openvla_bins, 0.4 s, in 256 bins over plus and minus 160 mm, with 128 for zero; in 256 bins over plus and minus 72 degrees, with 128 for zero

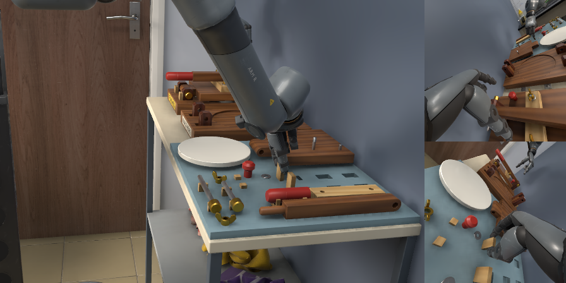R 151 46 1046, 20 90 39, -2 -40 92, 8, tips 16 29 124, 25 64 125, 6 44 75, -13 40 66. L 82 -288 1581, 10 97 20, -74 -7 67, 71, tips 17 13 122, 29 -106 124, 6 -44 75, -13 -40 67. Base. Camera 1246, 6 -94 -34

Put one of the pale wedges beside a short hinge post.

128 128 128 128 128 128 0 129 140 123 127 117 123 128 128 126 128 128 126 128 128 128 128 128 128 190 128 128 128 128 128 128 128 128 128 128 128 128 128 128 128
